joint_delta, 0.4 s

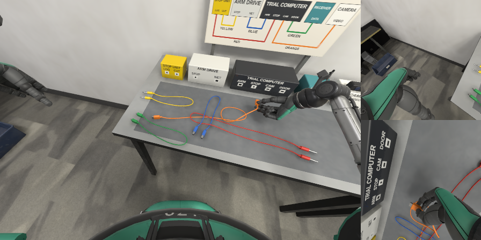R joints 13 43 4 96 64 -80 124, 527 -342 89, 56 73 -38, -11 -39 -92, 4, tips 18 46 122, 24 69 127, 4 62 127, -10 40 67, -21 39 61. L joints 85 99 -73 124 -105 75 -102, 416 403 240, 4 -33 -95, -69 -70 21, 96, tips 15 12 123, 21 -106 124, 4 -106 125, -13 -107 122, -28 -104 102. Torso joints 281. Base. Head 0 49. Camera 115 0 526, 59 0 -81, 0 -100 0

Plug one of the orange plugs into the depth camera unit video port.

R495500504502500502501496t500514493i499491498m500490496r500500500l500500500 Lt500500500 E500500
